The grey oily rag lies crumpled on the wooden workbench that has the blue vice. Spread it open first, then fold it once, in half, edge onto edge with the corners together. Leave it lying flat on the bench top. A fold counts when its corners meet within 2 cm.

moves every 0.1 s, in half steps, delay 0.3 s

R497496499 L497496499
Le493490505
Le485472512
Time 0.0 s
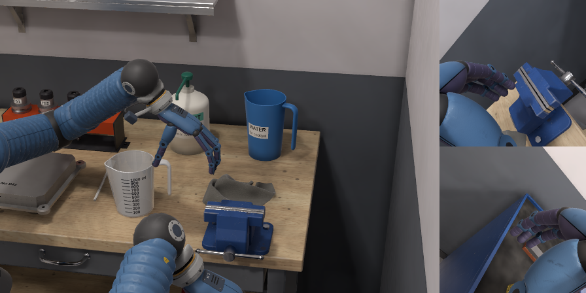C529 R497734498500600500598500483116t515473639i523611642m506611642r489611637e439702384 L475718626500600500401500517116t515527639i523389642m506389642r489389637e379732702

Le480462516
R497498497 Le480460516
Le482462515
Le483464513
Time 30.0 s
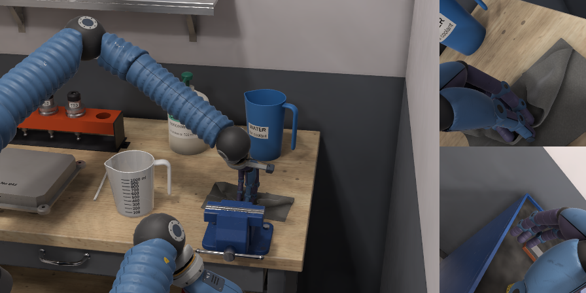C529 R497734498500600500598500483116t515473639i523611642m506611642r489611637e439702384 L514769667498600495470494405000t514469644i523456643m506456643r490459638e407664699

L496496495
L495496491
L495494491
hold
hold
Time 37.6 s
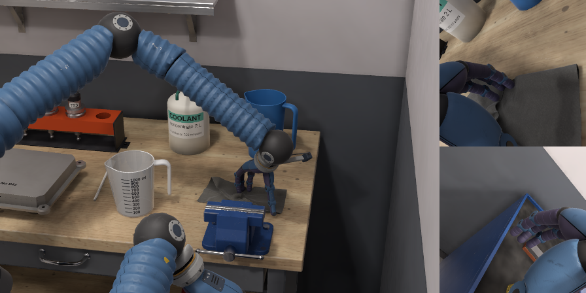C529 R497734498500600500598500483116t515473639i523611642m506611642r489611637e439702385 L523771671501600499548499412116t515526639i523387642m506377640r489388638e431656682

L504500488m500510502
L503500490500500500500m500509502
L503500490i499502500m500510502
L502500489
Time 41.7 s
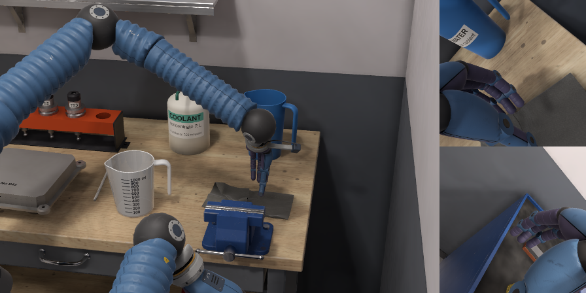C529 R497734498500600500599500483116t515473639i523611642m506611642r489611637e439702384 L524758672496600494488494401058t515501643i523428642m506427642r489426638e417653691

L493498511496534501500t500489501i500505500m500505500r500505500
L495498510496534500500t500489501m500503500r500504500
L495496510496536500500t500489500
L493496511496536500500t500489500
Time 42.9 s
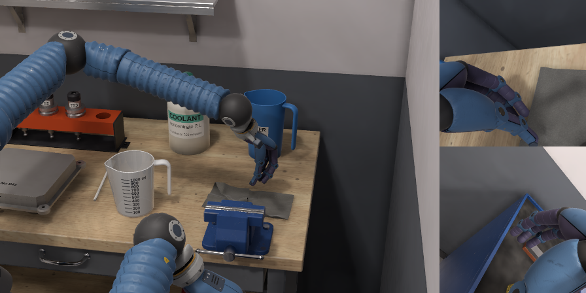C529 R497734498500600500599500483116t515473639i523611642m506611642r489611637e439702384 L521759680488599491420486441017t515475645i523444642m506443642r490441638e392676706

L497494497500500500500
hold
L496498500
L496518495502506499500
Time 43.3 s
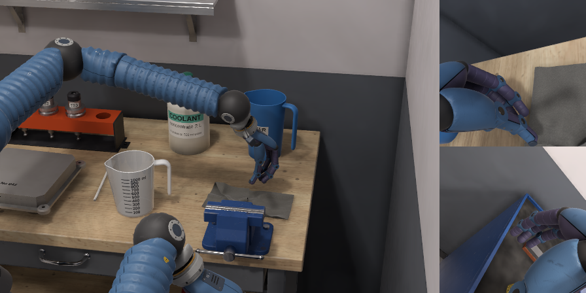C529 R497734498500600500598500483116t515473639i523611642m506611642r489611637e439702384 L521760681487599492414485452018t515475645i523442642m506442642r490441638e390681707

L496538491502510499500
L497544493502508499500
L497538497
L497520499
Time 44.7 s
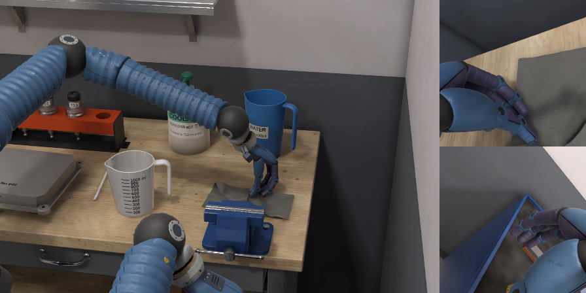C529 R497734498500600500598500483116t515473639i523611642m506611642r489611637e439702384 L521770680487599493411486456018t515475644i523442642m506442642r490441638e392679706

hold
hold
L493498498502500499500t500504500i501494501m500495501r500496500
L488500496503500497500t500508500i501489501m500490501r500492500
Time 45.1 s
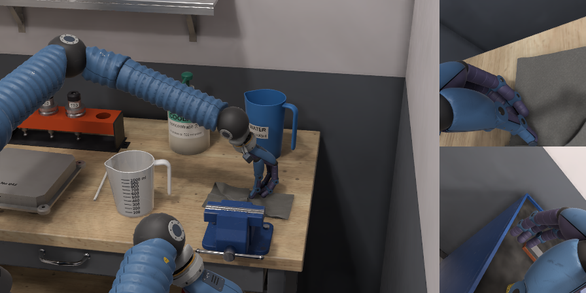C529 R497734498500600500598500483116t515473639i523611642m506611642r489611637e439702384 L521771680488599493411486456017t515475644i523443642m506442642r490441638e392679706

L485500493502500495500t500511500i501484501m500486501r500490500
L485500493502500493500t500511499i500481500m500483500r500489500
L485500495502500495500t500511499i500479500m500481500r500490500
L485500495503500497500t500511499i499479500m499481500r500490500
L487500494503500497500t500512499i499480500m499481500r500490500
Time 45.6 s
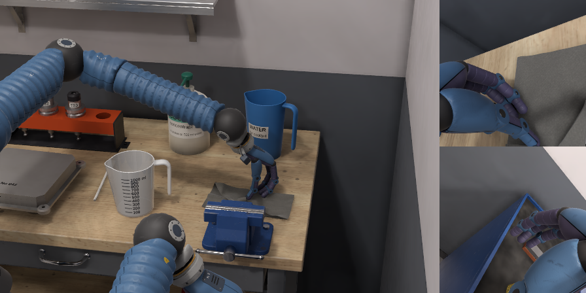C529 R497734498500600500599500483116t515473639i523611642m506611642r489611637e439702384 L520771679490599495411489456032t515482645i523435641m506435642r490434638e389683707

L485500495501500497500t500511498i499482499m499483499r500489500
L485500493t500511498i500483499m500484499r500489500
L485500493500500500500t500511500i500485499m500486499r500489500
L487500494501500497500t500510501i501487499m501487499r500490500
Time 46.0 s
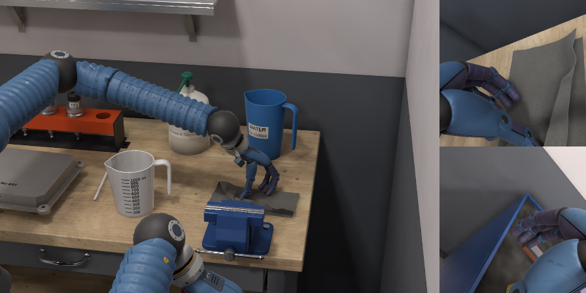C529 R497734498500600500598500483116t515473639i523611642m506611642r489611637e439702384 L518771678494600497410493456069t515496643i522412641m505412641r489420638e384692709

L487500494t500511499i501489499m501488500r500490500
L486498492502500499500t500512498i501491499m501489500r500490500
L486498492502500499500t500514495i500494500m500489500r500488499
L486500492501500497500t500512495i500501502m500489500r500486499
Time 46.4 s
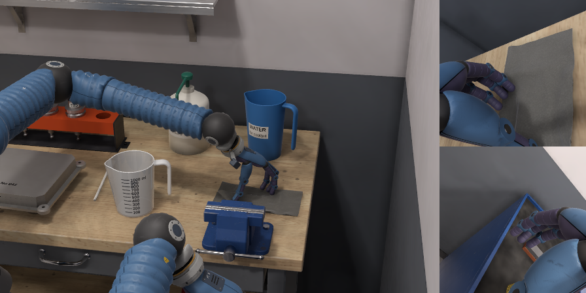C529 R497734498500600500599500483116t515473639i523611642m506611642r489611637e439702384 L516771677496600498410496456102t515510643i522392640m505394639r489405638e380700709

L487498494t500506498i500505503m500494501r500493500
L487498494499500498500i500505502m500499501
L487500494i500505502m500503502r500502500
L486500492500500500500m500505501
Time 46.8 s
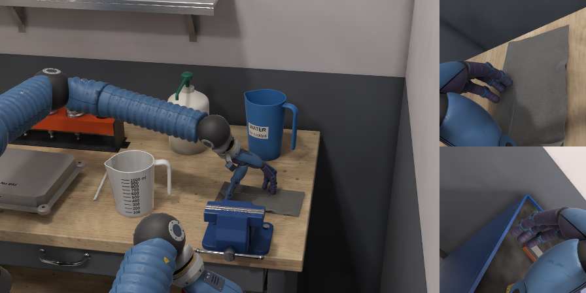C529 R497734498500600500598500483116t515473639i523611642m506611642r489611637e439702384 L514771676498600499410498456116t515525639i523383640m506380639r489389637e377705709

L486500492i500505501m500507502
L486502492500500500500i500504501m500508502
L487502494i500504501m499508502
L485502495m499509502
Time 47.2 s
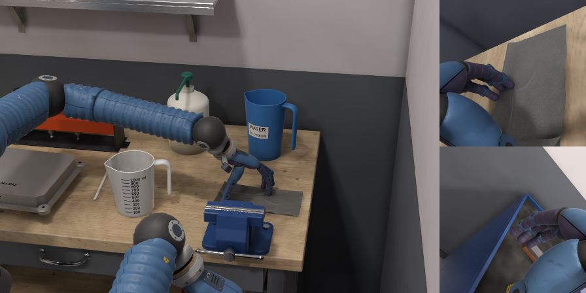C529 R497734498500600500598500483116t515473639i523611642m506611642r489611637e439702384 L512772675500600499410499456116t515527639i523387642m506379641r489388637e375710709

L485502493501500502500m500509502
L486502492m500508501
L486502492m500508501
L487502494i500501500m500507501
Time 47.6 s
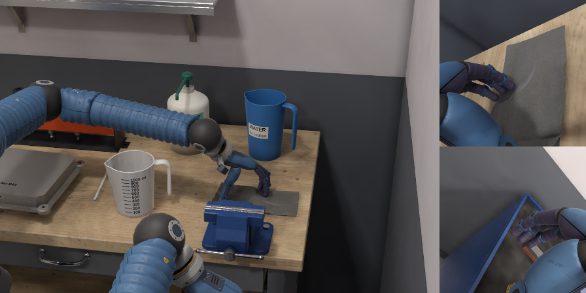C529 R497734498500600500598500483116t515473639i523611642m506611642r489611637e439702384 L510772675501600500410501456116t515527639i523390642m506385642r489388637e372713708

L487500494498500501500i501500500
L489500493
Li500499500
L495500498
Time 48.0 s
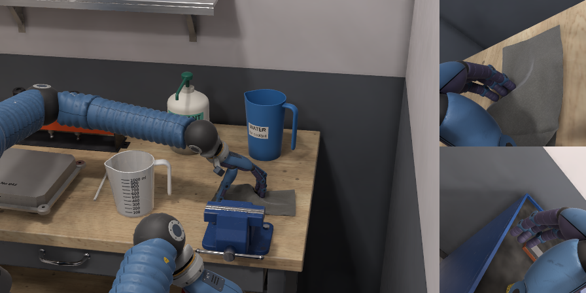C529 R497734498500600500598500483116t515473639i523611642m506611642r489611637e439702384 L508772674502600501410502455116t515527639i523391643m506389642r489388637e370716708

Li499499500
Lm500503501
Li500499500
L497478499
L497448499
L497424497499502503500m500499500
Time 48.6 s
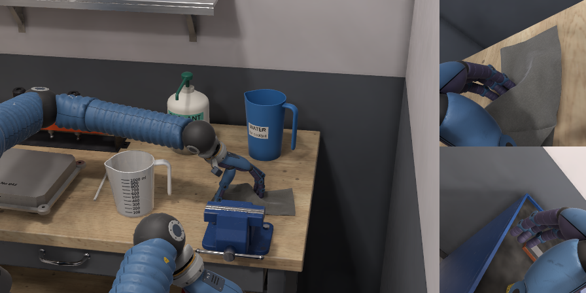C529 R497734498500600500598500483116t515473639i523611642m506611642r489611637e439702384 L508772673502600500410502455116t515527639i523390643m506390642r489388637e369717708

L493416494498500507500m500497499
L488412492495500515500m500496499e526458505
L482410487489500523500e534440506
L483430489489500523500
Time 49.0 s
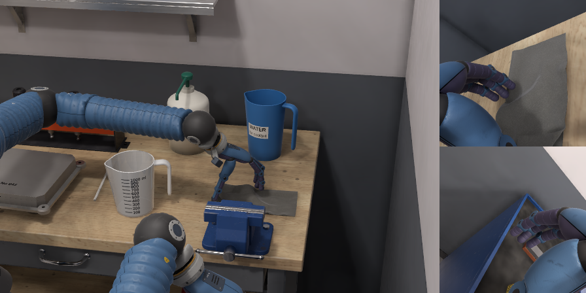C529 R497734498500600500599500483116t515473639i523611642m506611642r489611637e439702384 L507763673501600500410501456116t515527639i523389643m506393643r489388637e370717708

L489464493
hold
hold
hold
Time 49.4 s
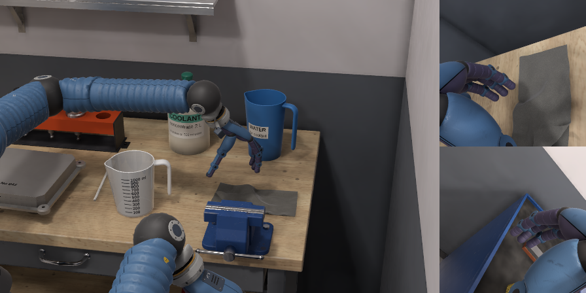C529 R497734498500600500598500483116t515473639i523611642m506611642r489611637e439702384 L504747671488599494411486456116t515527639i523389643m506389642r489388637e375708709

hold
hold
hold
hold
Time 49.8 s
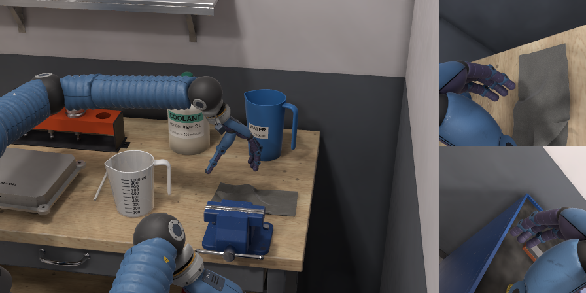C529 R497734498500600500598500483116t515473639i523611642m506611642r489611637e439702384 L504746671486599493411485456116t515527639i523389643m506389642r489388637e375707709

L501502504500498500500t500497501i500503499m500504500r500504500
L504506509500496500500t500494502i500507499m500507500r500508500
L504508511502496499500t500491502i500509500m500510500r500510500
L504508509501496497500t500490501i500510500m500510500r500510500
L504506509t500491503i500510500m500511500r500510500
L504506511501498497500t500492501i500511500m500511500r500510500
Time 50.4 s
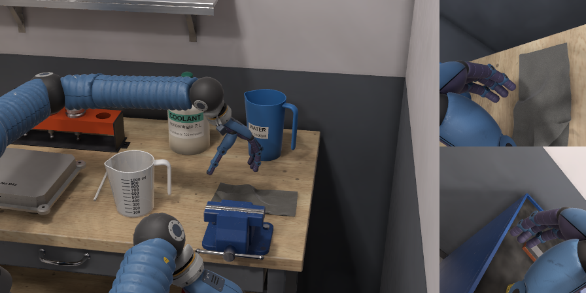C529 R497734498500600500598500483116t515473639i523611642m506611642r489611637e439702384 L504747672486599493412485455116t515524640i523393642m506393642r489393637e376707709

L504508511502496499500t500489500i500510500m500511500r500510500
L504508509t500488499i500510500m500510500r500511500
L504506509500498500500t500495499i500510500m500510500r500511500
L504506511499496498500t500497500i500511500m500510500r500511500
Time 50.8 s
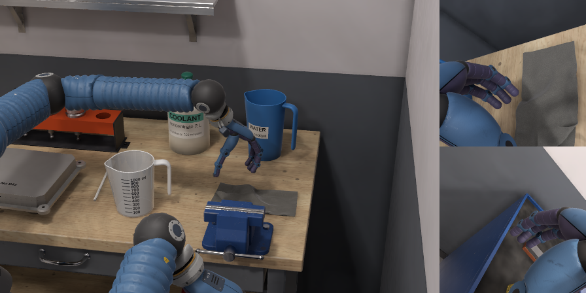C529 R497734498500600500598500483116t515473639i523611642m506611642r489611637e439702384 L506749675488599494413486453090t515512643i523407642m506407642r489406637e375707709

L504508511501496497500t500499501i500511500m500511500r500510500
L504508511i500511500m500511500r500510500
L504506511502498499500t500497498i500511500m500511500r500510500
L504506509501496497500t500495498i500510500m500510500r500511500
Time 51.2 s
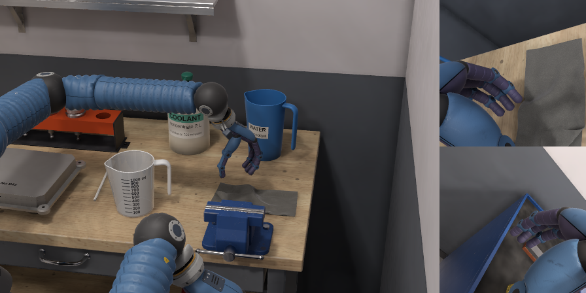C529 R497734498500600500598500483116t515473639i523611642m506611642r489611637e439702384 L507752677488599493414486451067t515502642i523420642m506421642r489421637e376707709

L504506509501496497500t500495500i500510500m500510500r500511500
L504508511499496498500t500493501i500505500m500505500r500505500
L504506511t500491501i500504500m500504500r500503500
L504508509502496499500t500490501i500502500
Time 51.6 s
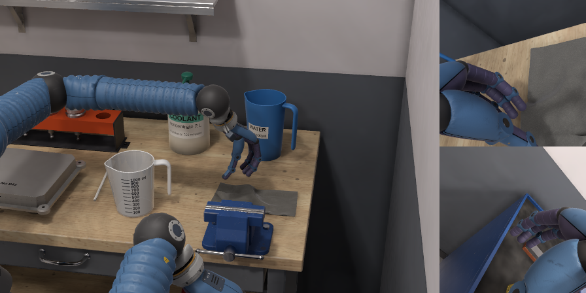C529 R497734498500600500598500483116t515473639i523611642m506611642r489611637e439702384 L509754680489599494415487449051t515500643i523435642m506435642r489434637e376706709

L504508509t500489501
L504506511501498497500t500489500r500501500
L504506511499496498500t500489500
L504506509t500498501i500502500m500501500
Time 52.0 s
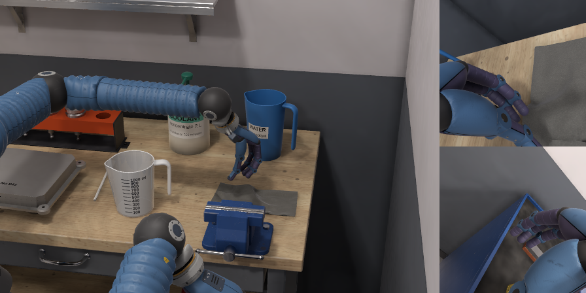C529 R497734498500600500598500483116t515473639i523611642m506611642r489611637e439702384 L510757682490599494416488446033t515490644i523441642m506442642r489440637e377706709

L500502506502498499500t500496501i499504499m500502500
Lt500497500i500499500m501500500
Li500501500m500500499
Lt500492500i500503499m500501499
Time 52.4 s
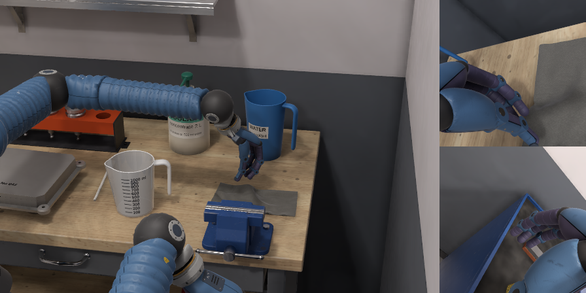C529 R497734498500600500598500483116t515473639i523611642m506611642r489611637e439702384 L512759685490599493418488445020t515478645i523442642m506442642r489441637e377705709

L497500497t500501499i500499500m500499500
L496522495t500502500m500499501e503490501
L493544494499502498500e503488501
L493548494e503488501
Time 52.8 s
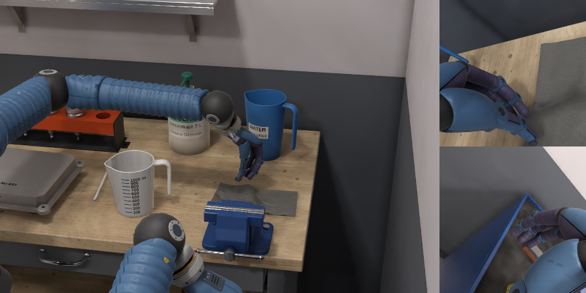C529 R497734498500600500598500483116t515473639i523611642m506611642r489611637e439702384 L512760685491599494418489444014t515473645i523445642m506443641r489441637e377705709

L496536495e506490500
L497516499
hold
Lt500498500i500501500m500501500r500503500
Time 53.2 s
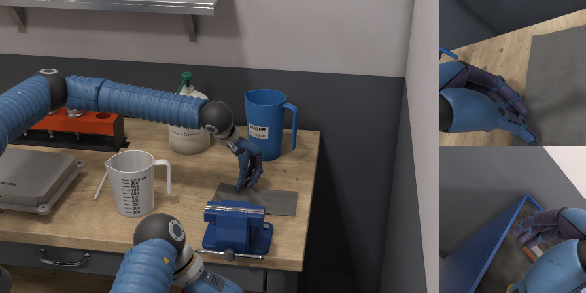C529 R497734498500600500598500483116t515473639i523611642m506611642r489611637e439702384 L511768685491599494417489445018t515475645i523442642m506442642r489441637e377704709

L497496497t500492500i499504499m500503499r500506500
Lt501487500i499507498m500504499
Lr500504500
Lt500496500i500503500m500503500r500503500
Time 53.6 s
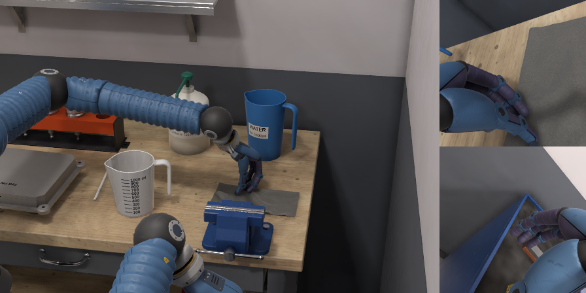C529 R497734498500600500598500483116t515473639i523611642m506611642r489611637e439702384 L511771685491599494417490445018t515475645i523442642m506442642r489442637e377705709

Lt500501499r500504500
Lt499503499i501499501
L497498499m500501500r500503500
L497498499i500500501m500502500r500503500
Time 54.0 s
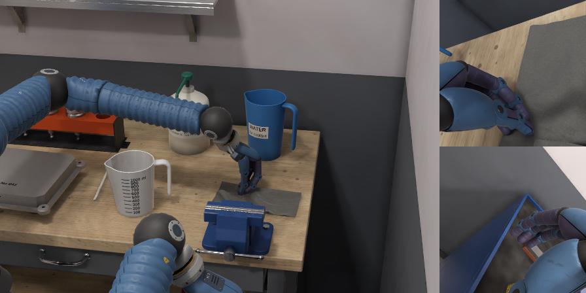C529 R497734498500600500598500483116t515473639i523611642m506611642r489611637e439702384 L511771684491599494417490445001t516464645i522449640m506447641r489448637e377705709

L497498499t500501500
L495498498
L495498498i500501500r500501500
hold
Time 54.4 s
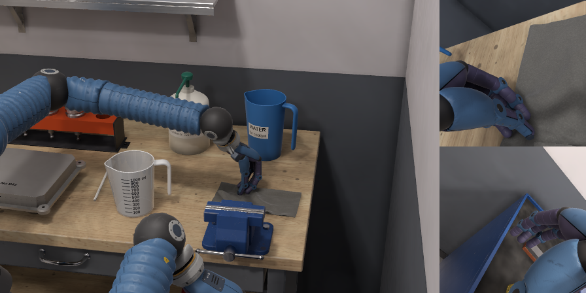C529 R497734498500600500598500483116t515473639i523611642m506611642r489611637e439702384 L512771685491599494417490445003t515467644i523449642m506449641r489453637e377704709

hold
Lt500503500i501498501m500499501r500498501
L492498496t499519503i502482504m501483504r499481504
L489498493503500497500t500536502i502460504m500464504r499457503
L486500492t500547497i501455502m500451500r500446499
L486504492501500497500t501533495i498461499m499459498
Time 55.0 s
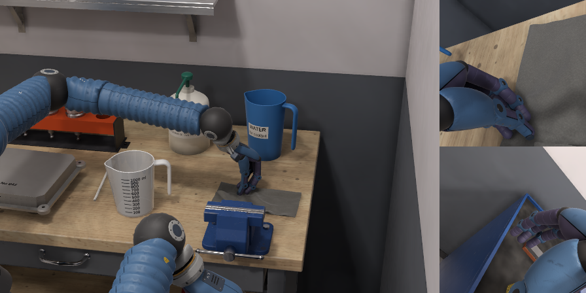C529 R497734498500600500598500483116t515473639i523611642m506611642r489611637e439702384 L511771685491599494417490445003t515467644i523450642m506449642r489454638e377705709

L489508493501500497500t500522494i498464493m500470495
L490508495t500509497i498473493m500482495r501495498
L487504494500498500500i499481494
L486500492i500497499m500495499
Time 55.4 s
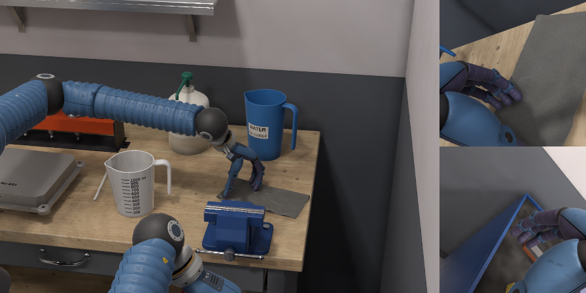C529 R497734498500600500598500483116t515473639i523611642m506611642r489611637e439702384 L510770683494600496417493445093t515513644i523408645m506402643r489399639e374709709

L488498492500500500500i501510504m499500502
L488496492i502513505m499504503
L488498492500500500500i501510503m499507503
L486500492500500500500i501508502m500508502
